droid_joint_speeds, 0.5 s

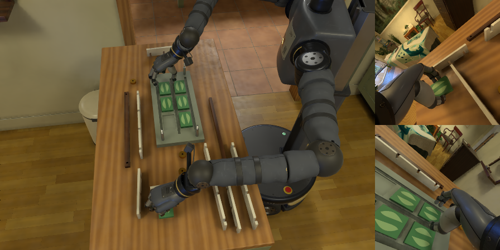R joints 101 -2 -106 78 -111 61 -106, 581 136 62, 0 0 -100, 96 28 0, 48, tips 15 15 124, 23 78 125, 6 78 126, -10 40 66, -21 39 60. L joints 74 92 -79 82 86 -48 8, 487 642 43, 1 1 -100, -96 -27 -1, 40, tips 15 -18 124, 24 -73 125, 6 -73 125, -10 -42 56, -22 -41 51. Torso joints 645. Base. Camera 365 1006 930, 9 -61 -79, -99 -14 0

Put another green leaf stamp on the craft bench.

[-0.15, 0.00, 0.04, 0.00, -0.21, 0.02, 0.05, 0.50, 0.000, 0.000, 0.000, 0.000, 0.000, 0.000, 0.000, 0.000, 0.000, 0.000, 0.000, 0.000, 0.000, 0.000, 0.000, -0.07, -0.02, -0.07, -0.03, 0.02, 0.14, 0.00, 0.74, -0.002, 0.001, 0.000, 0.000, 0.000, 0.000, 0.000, 0.000, 0.000, 0.000, -0.002, 0.000, 0.000, 0.000, 0.000, -0.002, 0.000, 0.000, 0.000]
